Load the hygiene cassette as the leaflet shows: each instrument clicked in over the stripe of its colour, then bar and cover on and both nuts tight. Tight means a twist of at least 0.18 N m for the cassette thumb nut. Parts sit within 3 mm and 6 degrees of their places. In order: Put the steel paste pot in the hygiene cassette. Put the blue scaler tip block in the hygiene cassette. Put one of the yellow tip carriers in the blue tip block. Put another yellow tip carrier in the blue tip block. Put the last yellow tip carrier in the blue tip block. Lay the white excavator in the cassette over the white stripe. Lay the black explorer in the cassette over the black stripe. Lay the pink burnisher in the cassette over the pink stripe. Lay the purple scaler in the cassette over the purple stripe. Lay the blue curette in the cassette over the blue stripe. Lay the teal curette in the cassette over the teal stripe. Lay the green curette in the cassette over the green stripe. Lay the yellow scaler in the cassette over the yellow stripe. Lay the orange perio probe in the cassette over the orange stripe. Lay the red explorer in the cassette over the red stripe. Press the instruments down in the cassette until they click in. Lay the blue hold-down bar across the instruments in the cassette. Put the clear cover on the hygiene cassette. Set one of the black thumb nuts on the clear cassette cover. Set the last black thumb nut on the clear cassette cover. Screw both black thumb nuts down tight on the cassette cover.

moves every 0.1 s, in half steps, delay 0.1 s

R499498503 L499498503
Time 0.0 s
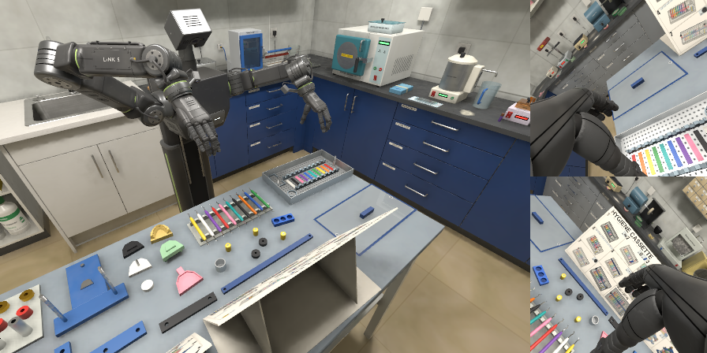C537 R466579395500600500574500432081t513490603i518589604m503589605r489590602l476588586e374540425 L548604471500600500426500568081t513510603i518411604m503410605r489410602l476412586e542574561

hold
Ri501500500r500491501l500498501
Rm501500500r500464495l502480506
Ri502500500m502500500r502446473l505455497 L498500501
Rr502457456l506449473
Rl503468461
Rl502490471
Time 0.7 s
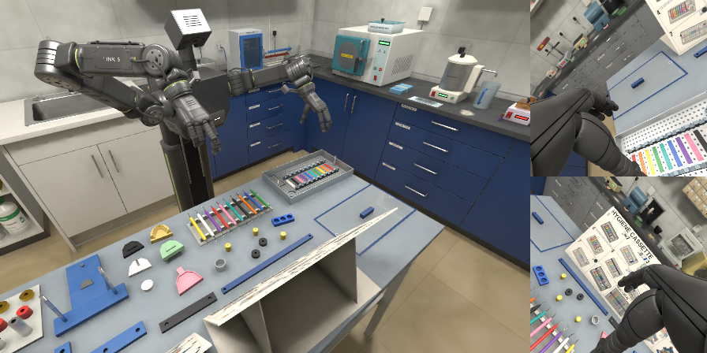C537 R466579395500600500574500432081t513490603i520589604m505589605r491536577l481543582e374540425 L548604471500600500426500568081t513510603i518411604m503410605r489410602l476412586e542574561

Rl500500486
Rr500500496
R496498500r500500498l500500498
R488496492501504497500r500500498l500500499
R472490477502508495500r500500499e481506502
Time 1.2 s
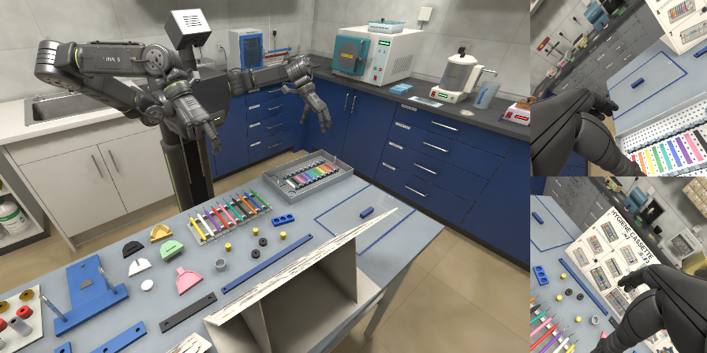C537 R466579395500600500574500432081t513489603i520589604m505589605r491533557l482532551e374540425 L548604471500600500426500568081t513510603i518411604m503410605r489410602l476412586e542574561

R454484459502514490500e465512505
R430478441504520485500e449518507
R408478427507526482500r500501499e432528510
R388482416511530475500e422542511
R373492410516534471500e413556512
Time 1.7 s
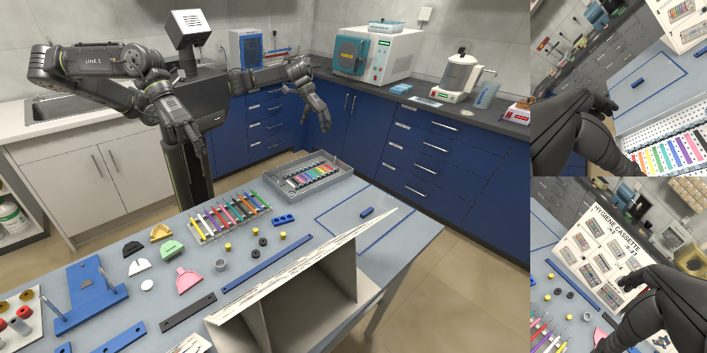C537 R457576387507600502567497426081t513489603i520589604m505589605r491533556l482532550e366543426 L548604471500600500426500568081t513510603i518411604m503410605r489410602l476412586e542574561

R363506408520534467500e410572509
R362526410523534463500e414588503
R372550414529530461500e422604497
R393576423532522459500e438618488
R423604431532514464500e458628479
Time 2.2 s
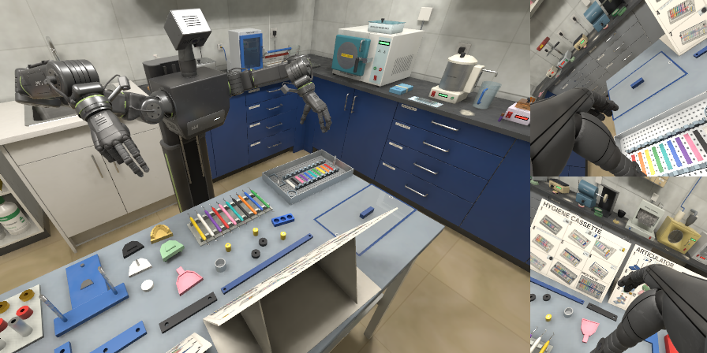C537 R432578369531594511548495412081t513489603i520589604m505589605r491534555l482532550e348558427 L548604471500600500426500568081t513510603i518411604m503410605r489410602l476412586e542574561

R461632441526502471500e485630465
R503654453519490483500e507626457
R544662467509478491500e533618446
R582660483502468499500e556610440
R611646499496462506500e575602436
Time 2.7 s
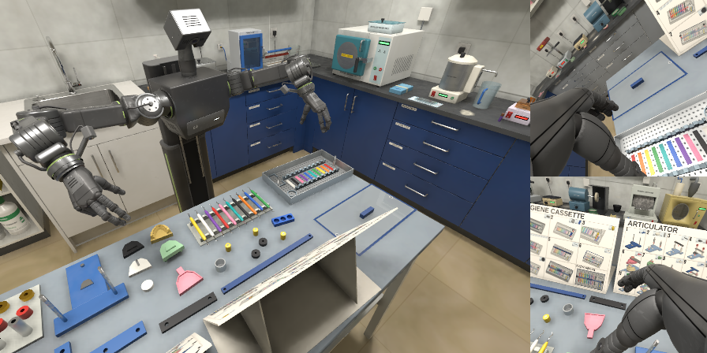C537 R425602357548583527546501411081t513489603i520589604m505589605r491534555l482532550e345582421 L548604471500600500426500568081t513510603i518411604m503410605r489410602l476412586e542574561

R631626514488456512500e592580435
R644602524480452515500e600546440
R646578529473450518500e606510442
R637554529466450522500e604482449
R621534525460452524500e601468457
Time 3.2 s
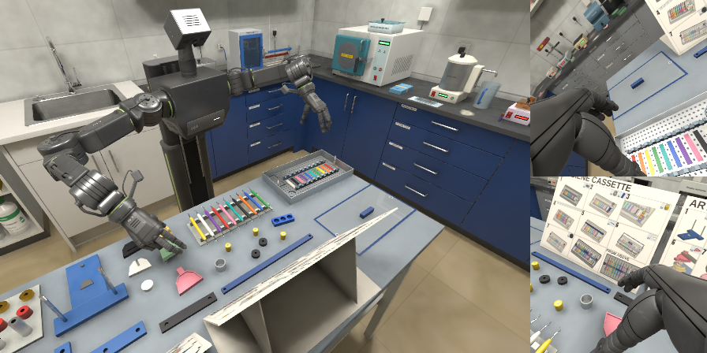C537 R449627359534588533570500428081t513489603i520589604m505589605r491534555l482532550e361596410 L548604471500600500426500568081t513510603i518411604m503410605r489410602l476412586e542574561

R603518520459456525500e595458467 Le500496500
R584506513459462525500e585454475 Le499496498
R566496506460466524500e577454481
R550488500464472523500e561450490
R538486496469478518500e553458492
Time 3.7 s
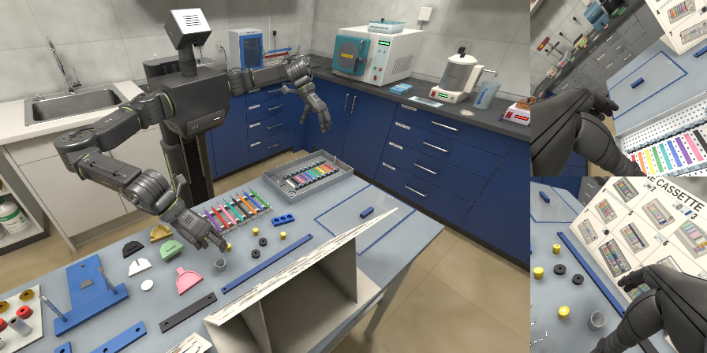C537 R468632361511598516588498452081t513489603i520589604m505589605r491534555l482532550e379589403 L548604471500600500426500568081t513510603i518411604m503410605r489410602l476412586e542573561

R524486496475484513500e540464496 Le501506497
R515488495483490510500e528474499
hold
hold
hold
